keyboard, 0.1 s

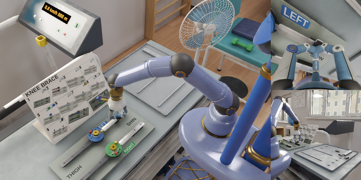R -82 1085 857, -1 100 0, 66 0 76, 0, tips 0 -7 132, 5 2 132, -5 2 132. Base. Camera 1138, 1 72 69, 100 -1 0

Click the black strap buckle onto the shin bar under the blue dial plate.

> r2 z9 thumb 0 -6 5 index 6 4 7 middle -6 4 7
